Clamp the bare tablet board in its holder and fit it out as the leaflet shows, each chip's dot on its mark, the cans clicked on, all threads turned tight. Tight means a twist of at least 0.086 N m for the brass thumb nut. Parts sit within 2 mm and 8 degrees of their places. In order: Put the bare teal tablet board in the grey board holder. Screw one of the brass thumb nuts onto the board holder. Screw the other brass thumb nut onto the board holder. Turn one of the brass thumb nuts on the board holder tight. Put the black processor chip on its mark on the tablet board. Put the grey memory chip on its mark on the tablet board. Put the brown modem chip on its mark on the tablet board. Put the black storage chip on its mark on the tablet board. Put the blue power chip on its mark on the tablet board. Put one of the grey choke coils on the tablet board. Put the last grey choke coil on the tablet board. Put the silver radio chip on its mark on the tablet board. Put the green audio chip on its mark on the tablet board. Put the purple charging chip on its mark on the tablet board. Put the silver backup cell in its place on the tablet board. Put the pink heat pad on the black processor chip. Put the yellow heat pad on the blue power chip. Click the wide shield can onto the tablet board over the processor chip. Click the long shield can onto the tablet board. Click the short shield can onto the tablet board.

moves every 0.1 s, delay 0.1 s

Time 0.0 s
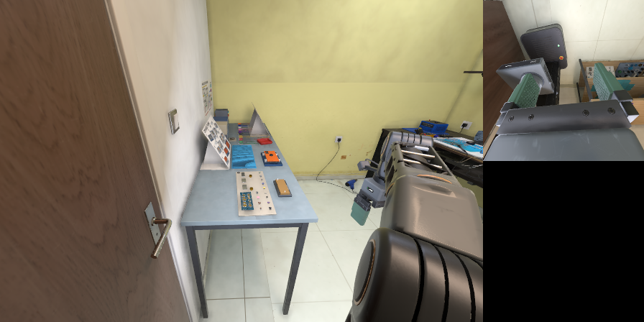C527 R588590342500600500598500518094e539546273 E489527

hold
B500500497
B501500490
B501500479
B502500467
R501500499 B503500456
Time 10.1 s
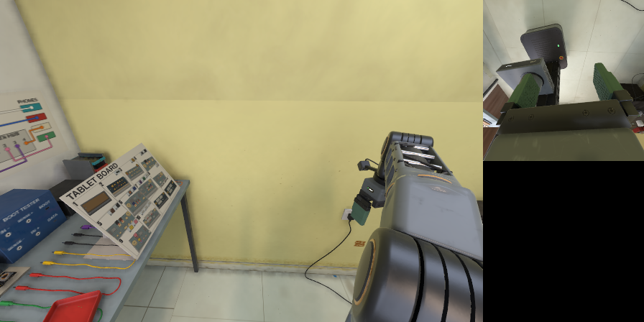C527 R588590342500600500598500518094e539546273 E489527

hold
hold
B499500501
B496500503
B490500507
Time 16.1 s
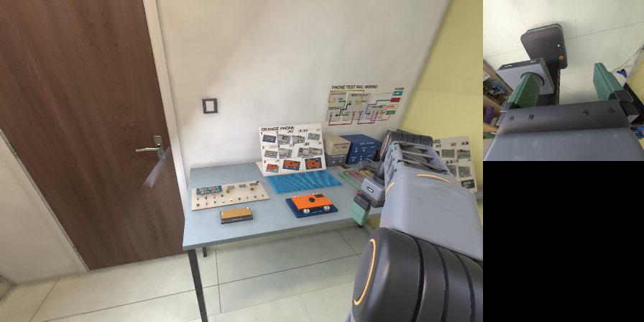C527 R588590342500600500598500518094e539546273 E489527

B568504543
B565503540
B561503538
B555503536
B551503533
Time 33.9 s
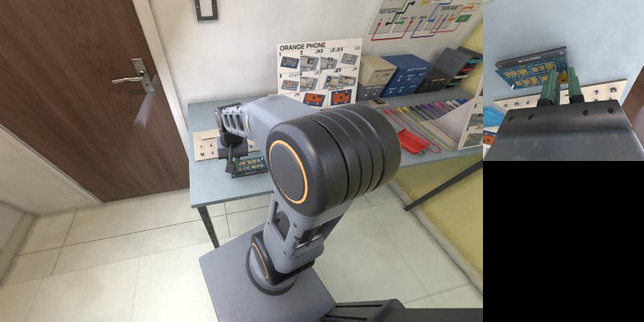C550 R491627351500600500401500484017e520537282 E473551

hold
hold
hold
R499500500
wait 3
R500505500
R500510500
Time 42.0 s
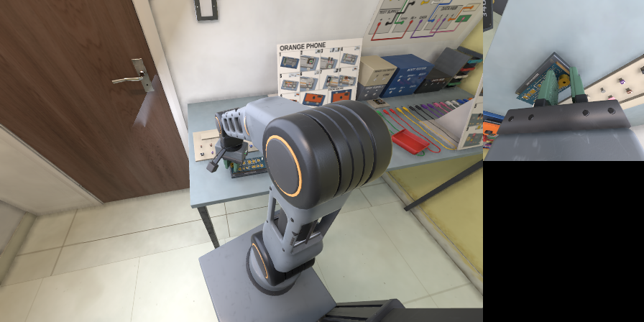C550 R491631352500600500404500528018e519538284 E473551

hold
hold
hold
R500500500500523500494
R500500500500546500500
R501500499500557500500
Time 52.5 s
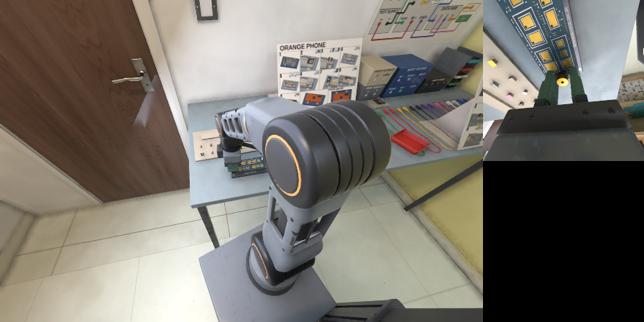C550 R491631351500600500528500404023e519538284 E473551

R500499500500443500500
R500500500500443500500
R500500500500443500500
R500500500500442500500
R500500500500442500500
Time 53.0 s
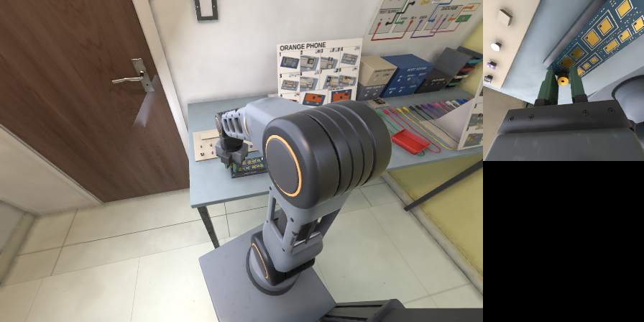C550 R491631351500600500597500475023e519538284 E473551

R500500500500443500500
R500500500500443500500
R500500500500442500500
R500500500500442499500
R500500500500443500500
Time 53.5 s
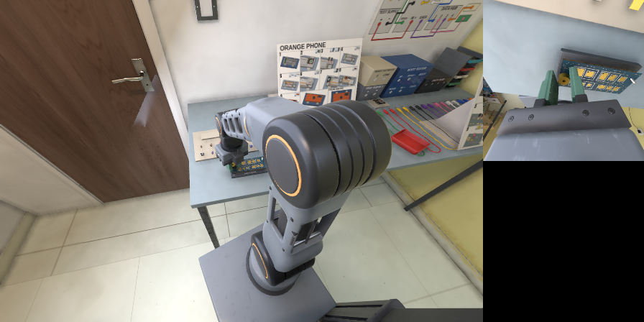C550 R491631351500600500570500571023e519538284 E473551

R500500500500443500500
R501500500500443500500
R500500500500443500500
R500500500500442500500
R500500500500442500500
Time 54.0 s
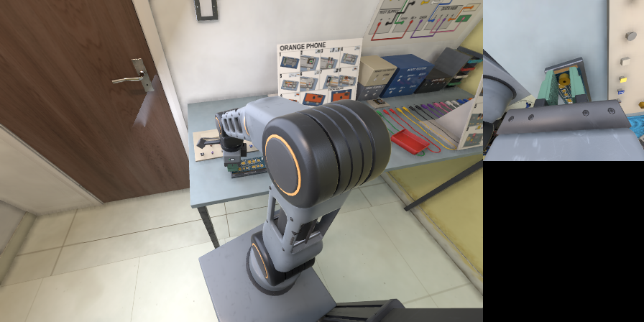C550 R491631351500600500465500594023e519538284 E473551

R500500500500443500500
R500500500500443500500
R500500500500446500489
R500500500500466500500
R500500500500487500500
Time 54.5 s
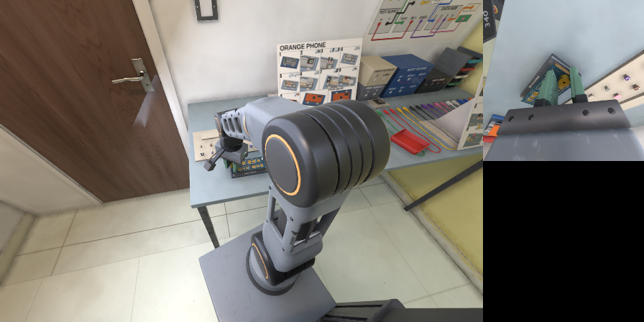C550 R491631351500600500405501532023e519538284 E473551

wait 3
R501500500500500500494
hold
hold
R501500500500523500500
R501500500500546500500
R501500500500557500500
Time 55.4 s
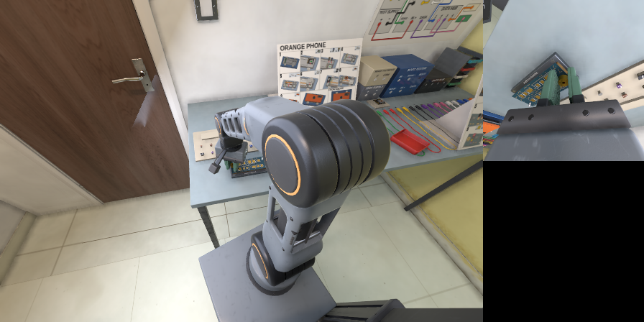C550 R491631351500600500412500547017e519538284 E473551

R501500500500558500500
R501500500500558500500
R501500499500559500500
R502500499500559500500
R502500499500559500500
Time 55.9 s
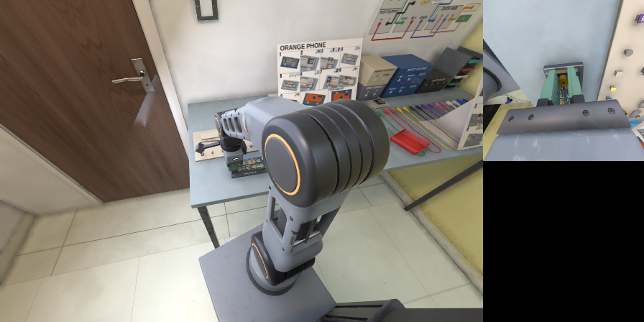C550 R491631352500600500505500600017e519538284 E473551

R502500499500559500500
R502500498499558500500
R501500498499558500500
R501500498499559500500
R501500498499558500500
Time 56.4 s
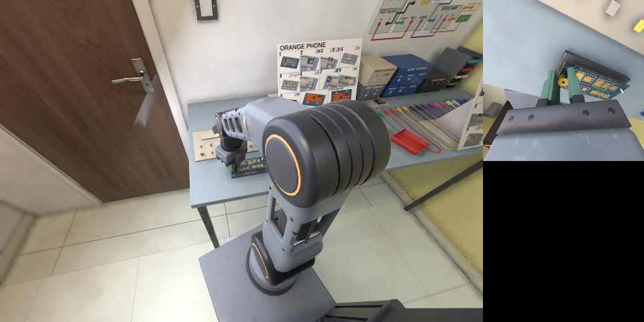C550 R491631352500600501589500545017e519538284 E473551

R501500498499558500500
R501500498499559500500
R500500498499558500500
R500500498499558500500
R500500498500559500500
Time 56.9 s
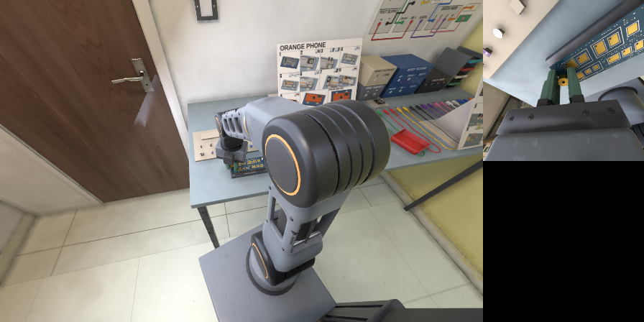C550 R491631352500600500590500456017e519538284 E473551

R500500498500558500500
R500500498499558500500
R500500498499558500500
R500500498500559500500
R500500498500558500500
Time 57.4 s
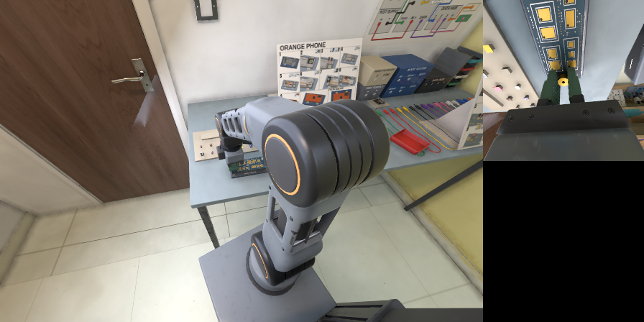C550 R491631352500600500508500400017e519538284 E473551

R500500499500558500500
R500500499500558500500
R500500499500554501514
R500500499500535501506
R500500499500515500500
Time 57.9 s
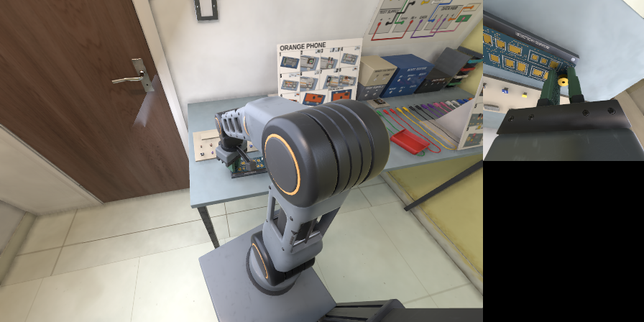C550 R491631352500600500421500438017e519538284 E473551

hold
R500500500500496500500
R500500500500477500500
R500500500500456500500
R500499500500445500500
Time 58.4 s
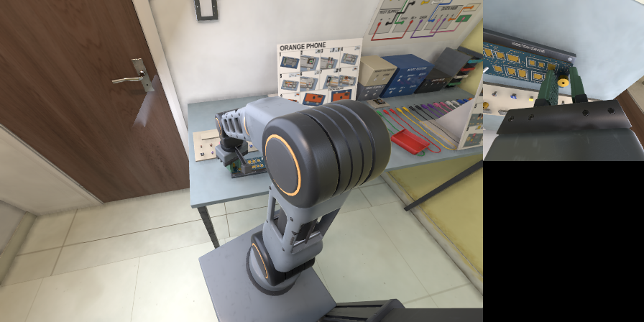C550 R491631351500600500432500427023e519538284 E473551

R500499500500442500500
R500500500500441500500
R500500500500442500500
R500500500500442500500
R500500500500443500500
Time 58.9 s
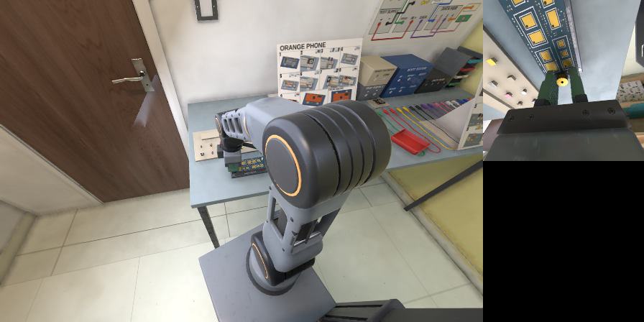C550 R491631351500600500529500404023e519538284 E473551

R500500500500442500500
R500500500500442500500
R500500500500442500500
R500500501500442500500
R500500501500442500500
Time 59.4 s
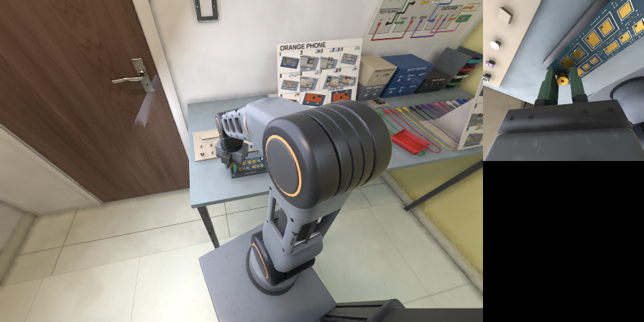C550 R491631351500600500597500477023e519538284 E473551

R500500500500442500500
R500500500500442500500
R500500500500441500500
R500500500500442500500
R500500500500442500500
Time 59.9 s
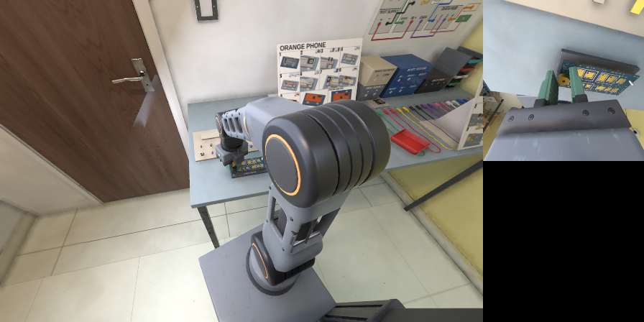C550 R491631352500600500560500580023e519538284 E473551

R500500500500442500500
R500500500501442500500
R500500500501443500500
R500500500500443500500
R500500500500442500500
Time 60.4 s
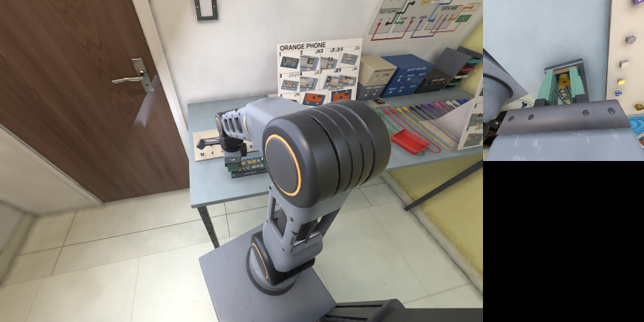C550 R491631352500600500461500592023e519538284 E473551

R500500500500442500500
R500500500500442500500
R500500500500442500500
R500500500501442500500
R500500500501446500489
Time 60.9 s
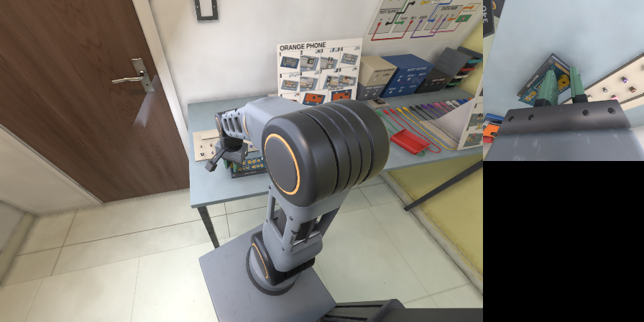C550 R491631351500600500403500523023e519538284 E473551

R500500500500465500500
hold
R500500500500498500500
R500500500
hold
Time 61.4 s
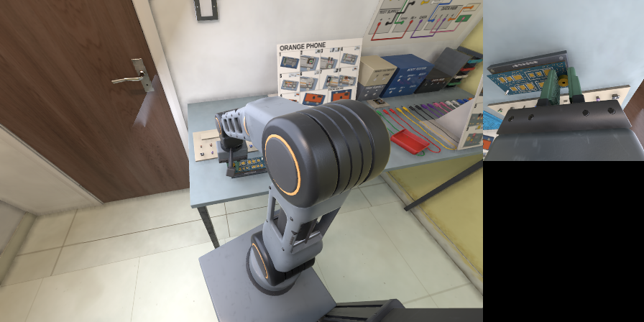C550 R491631351500600500402500481017e519538284 E473551

R500500500500500500494
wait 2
R500500500500525500500
R500500500500550500500
R500500500500561500500
R500500500500561500500
R501500500500561500500
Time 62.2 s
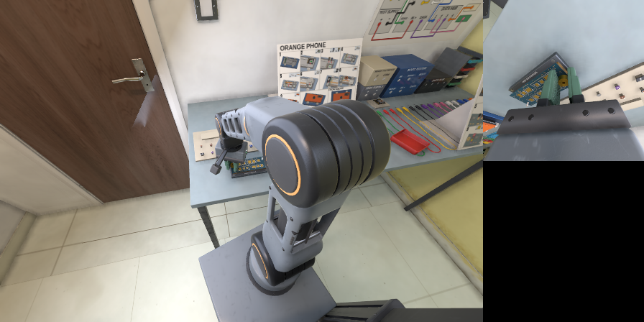C550 R491631352500600500412500547017e519538284 E473551

R501500500500561500500
R501500500500562500500
R501500499500562500500
R501500499500562500500
R502500499499562500500
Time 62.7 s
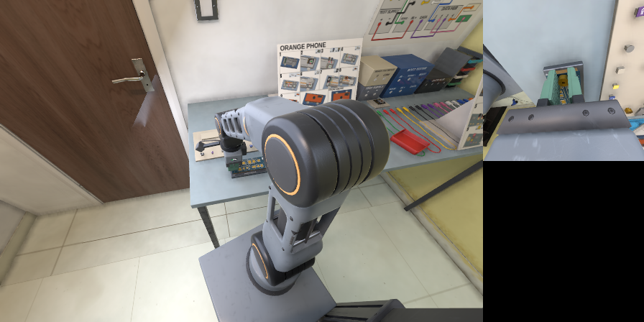C550 R491631352500600500503500600017e519538284 E473551

R502500498499562500500
R501499498499561500500
R501499498500562500500
R501499498500561500500
R501500498499562500500
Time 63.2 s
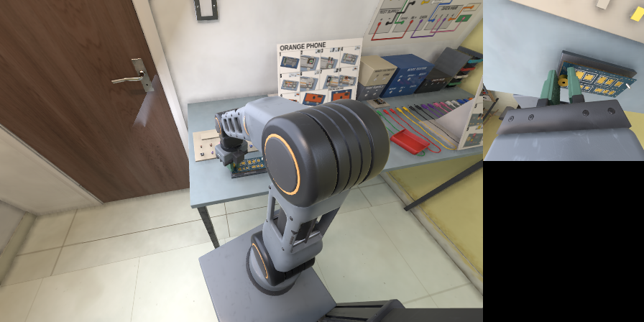C550 R491631352500600501595500532017e519538284 E473551

R501499498499562500500
R500499498499562500500
R500499498500562500500
R500499498500561500500
R500499498500561501500
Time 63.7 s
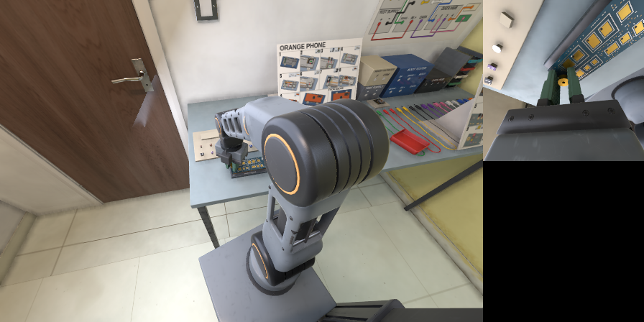C550 R491632352501600500578500437017e519538284 E473551

R500499498500562501500
R500499498500558501500
R500499498499538500500
hold
R499499499500502500500
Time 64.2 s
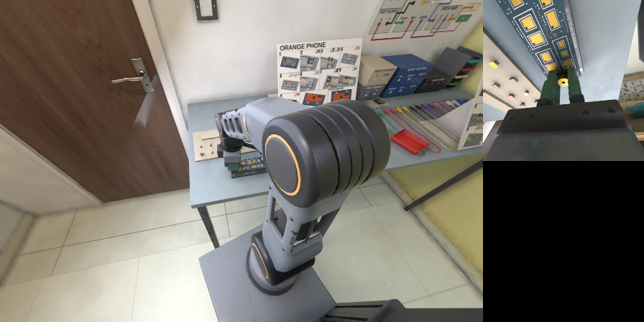C550 R491632352500600500501500400017e519538284 E473551

hold
hold
R499499499500500500515
R499499499500500500507
hold
R500500499
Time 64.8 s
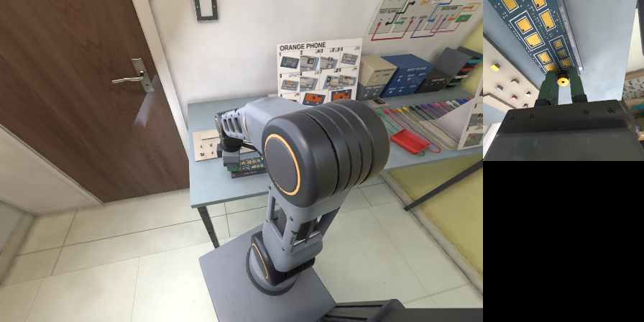C550 R491631352500600500500500400031e519538284 E473551

hold
hold
hold
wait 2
R500486500500488500500
R501474502500475500500
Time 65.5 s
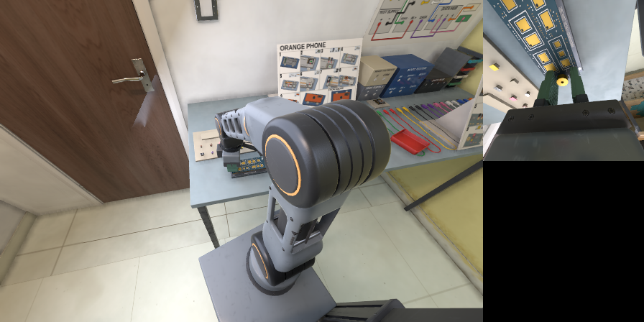C550 R491630351500600500506500400024e519538283 E473551

R508478511500464500500
R516490524499458500504
R523497534499451500500
R528498539500446500500
R530498543501444500500
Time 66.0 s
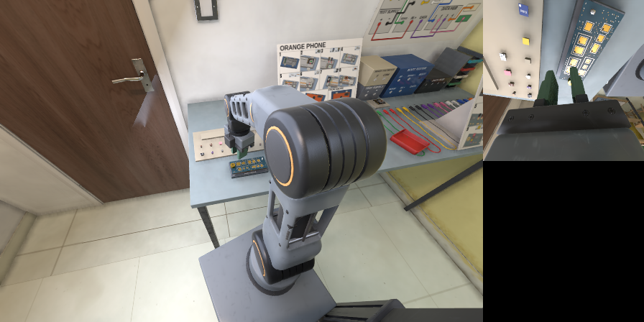C550 R500623364500600500575500434025e519538289 E473551

R532498546501441500500
R533499548500441499500
R533499547500444499500
R532500546501448499500
R530500542501453500500
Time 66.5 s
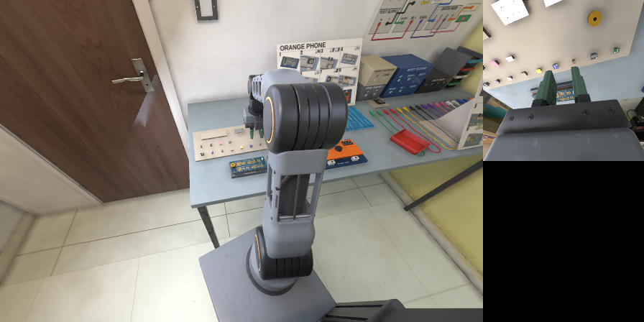C550 R517622388500600500596500529028e520543308 E473551

R525500536501460500500
R520500530501469500500
R512500518500482499500
hold
hold
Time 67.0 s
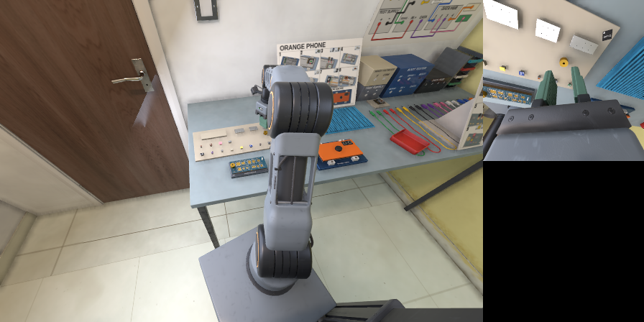C550 R526622400500600499573500568028e523549319 E473551

R500500499501500500500
R500500500
hold
hold
hold
R500518500
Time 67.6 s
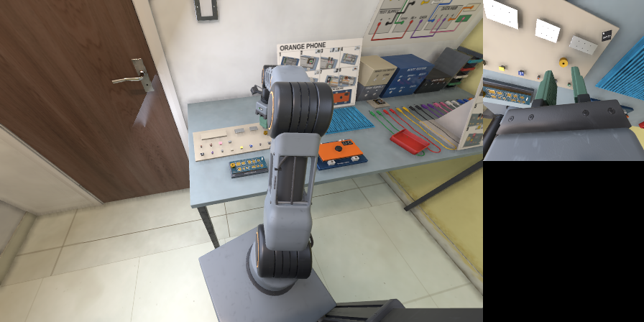C550 R526622400500600500573500568028e523549319 E473551

R500534499
R500532499
R500517500
R500507500
R500504500
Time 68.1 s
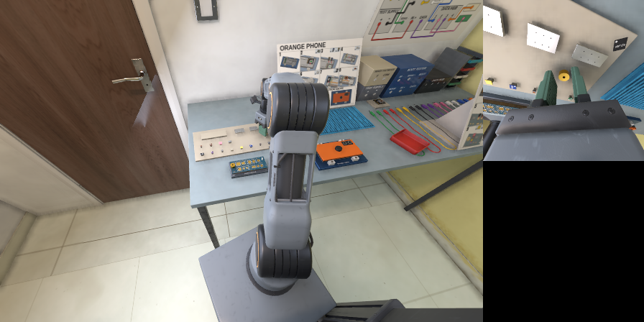C550 R526634400500600500573500568028e523551322 E473551

R500502500
R500501500
hold
hold
R500500500500500500484
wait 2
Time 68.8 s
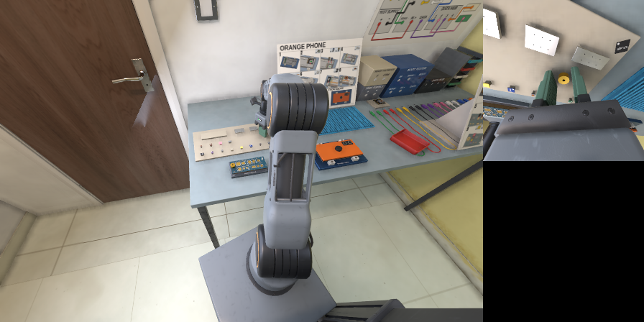C550 R526635400500600500573500568022e523551322 E473551

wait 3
R500500500500500500494
hold
hold
R498494490500476500500
R496489478500451500500
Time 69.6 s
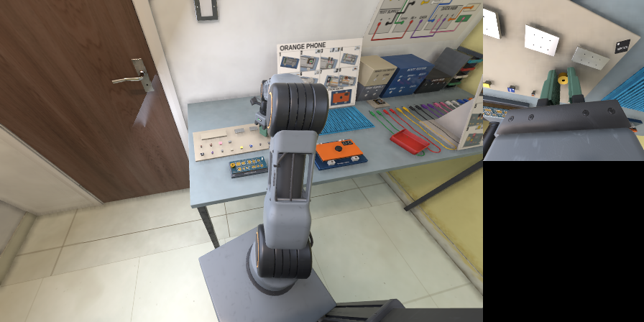C550 R525634399500600500565500576017e523550321 E473551

R494486467500440500500
R494488461500440500500
R493489456500439500500
R492489452499439500500
R492492453499439499500
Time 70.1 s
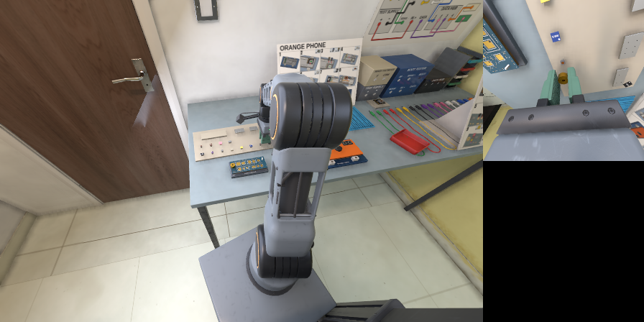C550 R522628378500600500462500592017e522541301 E473551

R492495456500439500500
R494499462500439500500
R495501470499443500500
R497501484499464500500
R499500494499486500500
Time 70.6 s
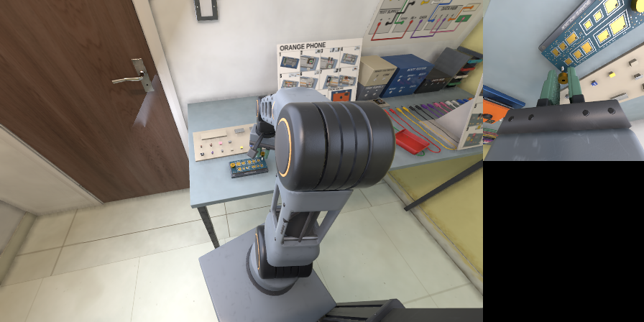C550 R519627361500600500402500520017e521538286 E473551

hold
R500501500500500500500
hold
hold
R500500501
hold
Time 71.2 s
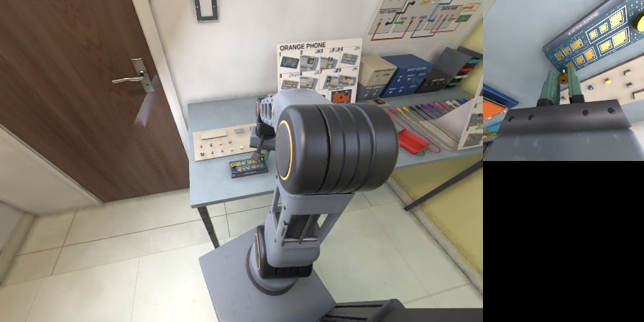C550 R519627361500600500402500519017e521538286 E473551

R501500501
hold
hold
hold
R500505500
R500509500
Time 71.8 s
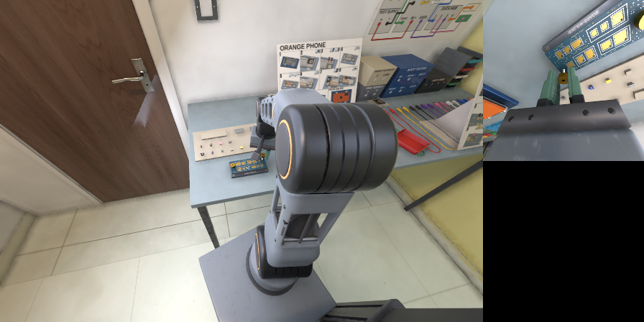C550 R519628361500600500402500519017e521538286 E473551

R500509500
R500505500
hold
R500501499
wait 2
R500501499500523500500
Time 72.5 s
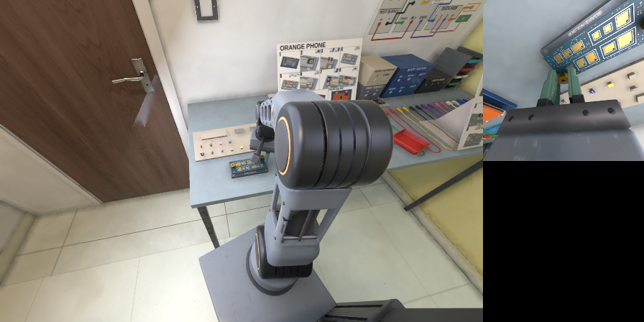C550 R519630361500600500402500519017e521538287 E473551

R500501499500546500500
R500501499500557500500
R500501499500558500500
R500501499500559500500
R500501500499558500500
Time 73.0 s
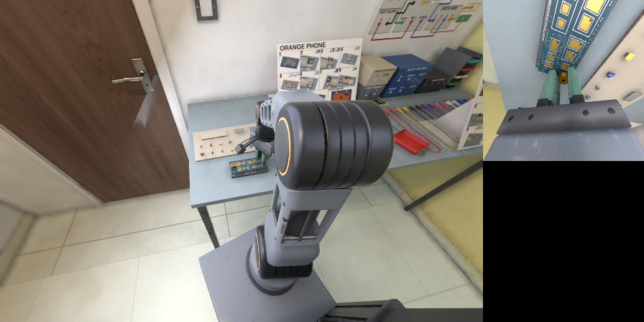C550 R519630361500600500448500586017e521538287 E473551

R500501500499558501500
R500501500500559500500
R500501500500559500500
R500501500500559500500
R500501500500559500500
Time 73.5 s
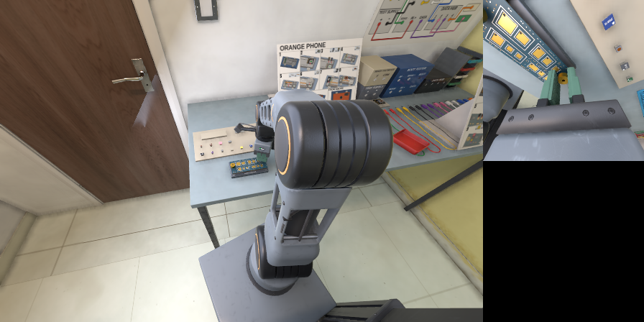C550 R519630361500600500548500588017e521538287 E473551

R500501500500558500500
R500501500500558500500
R500501500500559500500
R500501500500559500500
R500501500500559500500
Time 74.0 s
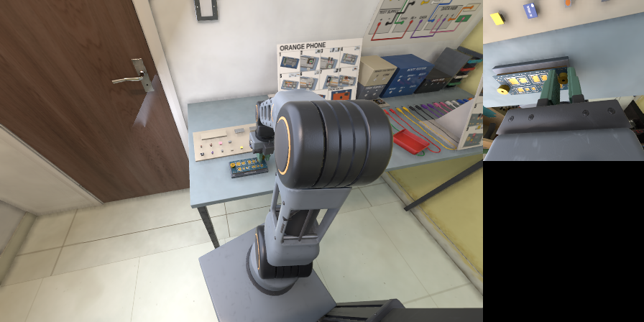C550 R519630361500600500600500502017e521538287 E473551

R500501500500558500500
R500501500500558500500
R500501500500559500500
R500501500500559500500
R500501500500558500500
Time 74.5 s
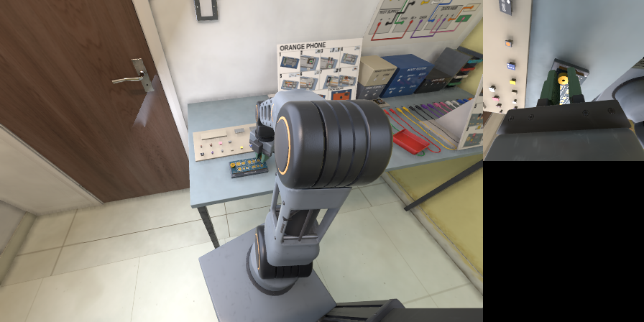C550 R519630361500600500552500415017e521538288 E473551

R500501500500559500500
R500501500500559500500
R500501500500558500500
R500501500500558500500
R500501500500559500500
